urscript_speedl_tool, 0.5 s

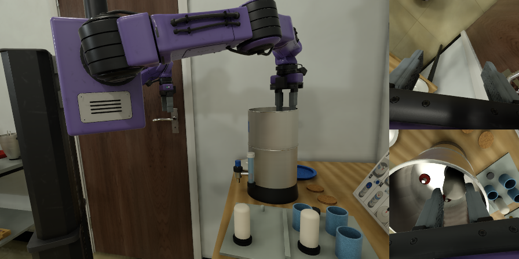R 316 86 779, 0 100 0, 66 0 -75, 37. L -140 86 1110, 0 100 0, -37 0 93, 94. Base. Camera 398, -1 17 98, 100 6 0

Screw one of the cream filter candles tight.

speedl(in_tool([0.001, 0.000, 0.001, 0.00, 0.00, -2.21]), a=5) # right
rq_move(155) # right
speedl(in_tool([0.000, 0.000, 0.000, 0.00, 0.00, 0.00]), a=5) # left
rq_move(0) # left
set_base([0.000, 0.000, 0.000])
